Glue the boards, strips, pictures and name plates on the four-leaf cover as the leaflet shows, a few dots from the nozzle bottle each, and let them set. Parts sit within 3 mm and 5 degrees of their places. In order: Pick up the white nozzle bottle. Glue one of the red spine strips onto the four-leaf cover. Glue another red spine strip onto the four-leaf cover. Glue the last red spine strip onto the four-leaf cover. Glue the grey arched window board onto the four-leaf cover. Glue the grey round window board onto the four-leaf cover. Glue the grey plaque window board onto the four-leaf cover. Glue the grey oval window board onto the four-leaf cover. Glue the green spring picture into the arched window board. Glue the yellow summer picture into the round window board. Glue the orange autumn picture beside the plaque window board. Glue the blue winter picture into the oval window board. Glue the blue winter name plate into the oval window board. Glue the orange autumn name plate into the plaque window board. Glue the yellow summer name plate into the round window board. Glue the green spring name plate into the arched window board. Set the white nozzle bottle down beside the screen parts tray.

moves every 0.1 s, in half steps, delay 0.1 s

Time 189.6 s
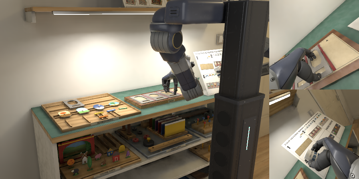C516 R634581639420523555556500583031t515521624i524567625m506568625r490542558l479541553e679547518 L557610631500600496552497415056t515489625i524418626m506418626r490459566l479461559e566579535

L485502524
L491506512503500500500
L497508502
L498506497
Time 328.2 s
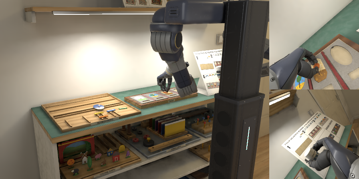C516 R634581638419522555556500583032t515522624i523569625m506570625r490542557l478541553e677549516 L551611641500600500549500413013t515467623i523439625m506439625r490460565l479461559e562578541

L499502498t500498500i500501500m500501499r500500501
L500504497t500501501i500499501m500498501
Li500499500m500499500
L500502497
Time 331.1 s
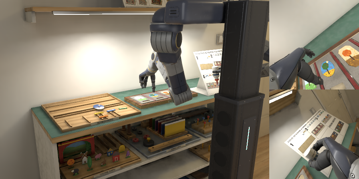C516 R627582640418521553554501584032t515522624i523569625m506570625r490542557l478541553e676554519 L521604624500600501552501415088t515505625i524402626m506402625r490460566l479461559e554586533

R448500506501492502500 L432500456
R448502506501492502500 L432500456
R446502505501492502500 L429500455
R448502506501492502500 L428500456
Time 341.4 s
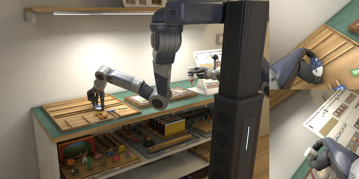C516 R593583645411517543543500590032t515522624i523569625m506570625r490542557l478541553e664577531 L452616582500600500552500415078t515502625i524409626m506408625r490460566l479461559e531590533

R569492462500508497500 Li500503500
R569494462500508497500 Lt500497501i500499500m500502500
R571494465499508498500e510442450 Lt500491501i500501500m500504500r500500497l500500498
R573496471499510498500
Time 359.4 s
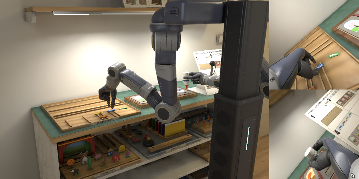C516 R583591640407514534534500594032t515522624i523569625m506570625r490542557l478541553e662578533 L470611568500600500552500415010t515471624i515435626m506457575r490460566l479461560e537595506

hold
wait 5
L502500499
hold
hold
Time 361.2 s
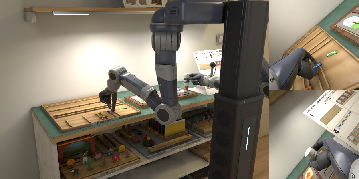C516 R583593641407514533534500594032t515522624i523569625m506570625r490542557l478541553e662579534 L471615568500600500552500415010t515471624i515435626m506457575r490460566l479461560e537595501

R500508500 L502508499
L500506497
R500500497
hold
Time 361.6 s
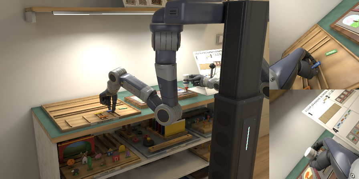C516 R583594641407514533534500594032t515522624i523569625m506570625r490542557l478541553e662579534 L471616568500600500552500415010t515471624i515435626m506457575r490460566l479461560e536595499

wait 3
R500492497
R499486496
R490488490
R484498485
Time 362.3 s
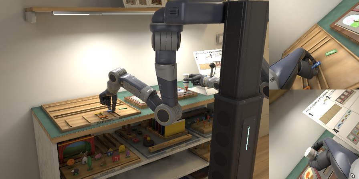C516 R583593641407514533534500594032t515522624i523569625m506570625r490542557l478541553e661579533 L471616568500600500552500415010t515471624i515435626m506457575r490460566l479461560e536595499

R489504488
R495508494
R500508497
hold
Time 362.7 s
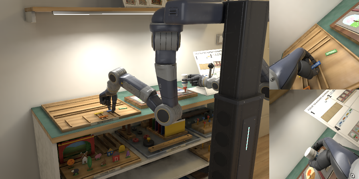C516 R580594639407514533534500594032t515522624i523569625m506570625r490542557l478541553e659580532 L470616568500600500552500415010t515471624i515435626m506457575r490460566l479461560e536595499

R502500499
hold
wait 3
R502494499
R500488497
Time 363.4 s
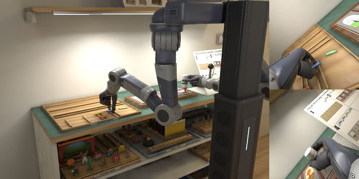C516 R580594639407514533534500594032t515522624i523569625m506570625r490542557l478541553e659580532 L471616568500600500552500415010t515471624i515435626m506457575r490460566l479461560e536595499

R494486492
R489488488
R486496488
R487506490
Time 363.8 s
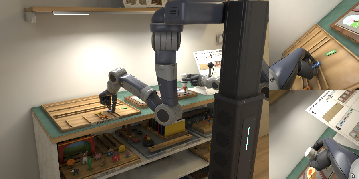C516 R579592638407514533534500594032t515522624i523569625m506570625r490542557l478541553e658580530 L471616568500600500552500415010t515471624i515435626m506457575r490460566l479461560e536595499

R494510495
R499508498
hold
R500500497
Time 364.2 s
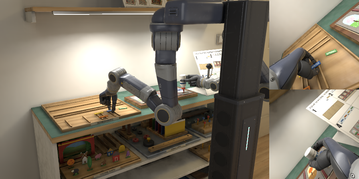C516 R577594637407514534534500594032t515522624i523569625m506570625r490542557l478541553e657581530 L471616568500600500552500415010t515471624i515435626m506457575r490460566l479461560e536595499

hold
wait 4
Lt500495500i501506500
hold
Lt500495500i501507500
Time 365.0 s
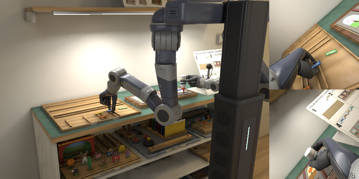C516 R577594637407514533534500594032t515522624i523569625m506570625r490542557l478541553e657581530 L471616568500600500552500415005t515468624i516439626m506457575r490460566l479461560e536595499

Lt500495500i501507500
Lt500499499i500503499
Lt500496499i500505498m500500498r500500498l500500498
Lm500500497r500500497
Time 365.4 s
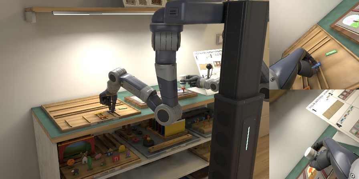C516 R577594637407514533534500594032t515522624i523569625m506570625r490542557l478541553e657581530 L471616568500600500552500415003t515467625i516442626m506457574r490460566l479461559e536595499

Lt501492498i501506498l501500497
Li501506499m500500497r500500497
Lm500500497l500499498
hold
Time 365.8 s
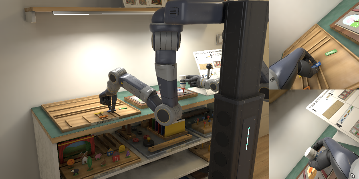C516 R577594637407514533534500594032t515522624i523569625m506570625r490542557l478541553e657581530 L471616568500600500552500415002t515466624i516442626m506456571r490460563l479461557e536595499

R502490499 Lt500494499i501507498m500500498r500499498l500500499
R502476499
R512462496500502500500
R531456492499506498500
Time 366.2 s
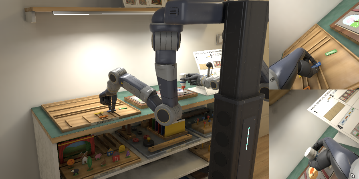C516 R578590637407514534534500594032t515522624i523569625m506570625r490542557l478541553e658580530 L471616568500600500552500415002t515467625i516442626m506456569r490459561l479460555e536595499

R552462489498508497500
R568476487499510498500
R576486486499512498500
R579490486498512497500
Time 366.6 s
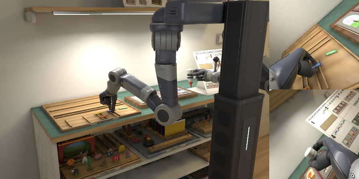C516 R592584635410516541541501591032t515522624i523569625m506570625r490542557l478541553e664571522 L471616568500600500552500415002t515467625i516442626m506456569r490459561l479460555e536595499

R578490487499512496500
R578488487500512497500
R576488488499512498500
R574490490499512498500e505456466
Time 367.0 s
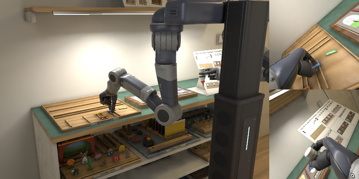C516 R610582632415519548549501587032t515522624i523569625m506570625r490542557l478541553e668560514 L471616568500600500552500415002t515467625i516442626m506456569r490459561l479460555e536595499

R576492496499514498500
R578496504499514498500 L500500500
R576498511502512499500 L500498500
R575500514501512502500 L500494500
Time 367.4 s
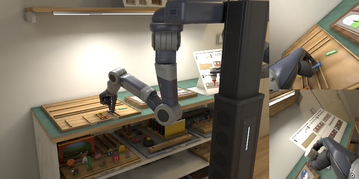C516 R627581633420521556558500582032t515522624i523569625m506570625r490542557l478541553e670553511 L471616568500600500552500415002t515467625i516442626m506456569r490459561l479460555e536595499

R575500517501512502500 L500488500
R576500518501514502500 L500484497
R576500518501514502500 L500482497
R574500520501514502500 L499480498
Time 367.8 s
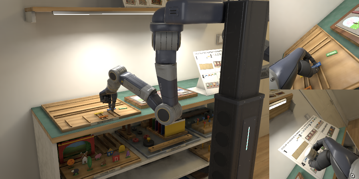C516 R644581638425519564565500576032t515522624i523569625m506570625r490542557l478541553e672551512 L471613568500600500552500415002t515467625i516442626m506456569r490459561l479460555e537595502

R571500519501512502500 L500480497
R564500515501512502500 L502482499
R551498512503510500500 L500484500
R537498510503508500500 L497488500
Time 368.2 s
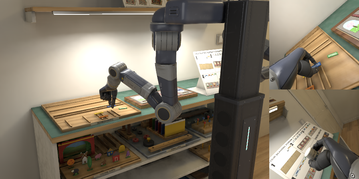C516 R658581642431518570571500570032t515522624i523569625m506570625r490542557l478541553e674551514 L471609568500600500552500415002t515467625i516442626m506456569r490459561l479460555e537595506

R524500505 L499492498t502493498i501506498
hold
hold
hold
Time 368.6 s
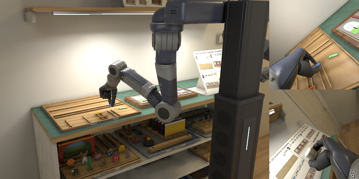C516 R661581643432517571572500569032t515522624i523569625m506570625r490542557l478541553e675551515 L471608568500600500552500415002t516466625i516442626m506456569r490459560l479460555e537595508

R499498498
hold
L499502498
hold
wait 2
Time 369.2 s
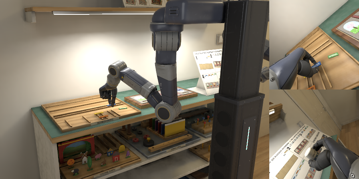C516 R661581643432517571572500569032t515522624i523569625m506570625r490542557l478541553e675551515 L471608568500600500552500415002t516466625i516442626m506456569r490459560l479460555e537595508

L509498516e506500511
L521494535
L532492556500498500500
L541490569500496500500
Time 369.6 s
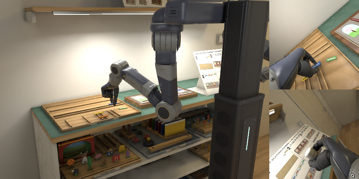C516 R661581643432517571573500569032t515522624i523569625m506570625r490542557l478541553e675551515 L475607575500600500553500415002t516466625i516442626m506456569r490459560l479460555e538595511

L550490575
L559490573501498502500
L569494566
L578498559t500494498
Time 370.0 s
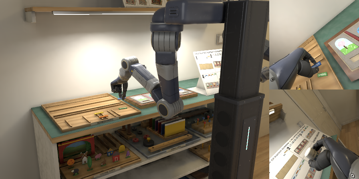C516 R661581643432517571573500569032t515522624i523569625m506570625r490542557l478541553e675551515 L488606591499600500554500416002t516466625i516442626m506456569r490459560l479460555e541594516

L580498555502500499500
L580498555e524494519
L579500556
L579502556
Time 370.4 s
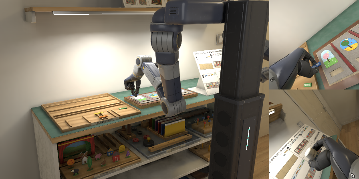C516 R661581643432517571573500569032t515522624i523569625m506570625r490542557l478541553e675551515 L506606604500600500554500416002t515466624i516442626m506456569r490459560l479460555e545593519

L580500555
L582498554
L582498554
L580500555
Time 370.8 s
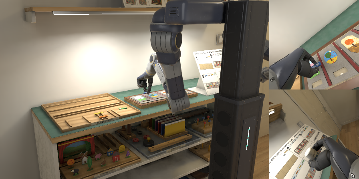C516 R661581643432517571573500569032t515522624i523569625m506570625r490542557l478541553e675551515 L522606615500600500554500416002t515466624i516442626m506456569r490459560l479460555e550591524

L583500551e537476533
L585498544
L589500536
L593500531
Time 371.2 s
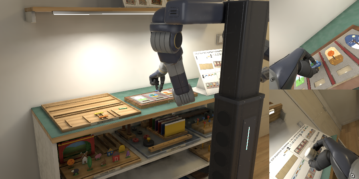C516 R661581643432517571573500569032t515522624i523569625m506570625r490542557l478541553e675551515 L543606627500600500554500416002t515466624i516442626m506456569r490459560l479460555e559585532

L595500527
L596500526
L595500524
L593502525
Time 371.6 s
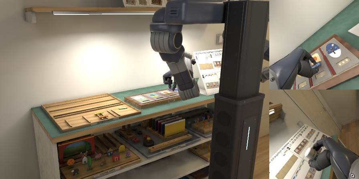C516 R661581643432517571573500569032t515522624i523569625m506570625r490542557l478541553e675551515 L565606633499600500554500416002t515466624i516442626m506456569r490459560l479460555e565579537

L584506522e534464522
L570510518
L550516510
L529518506
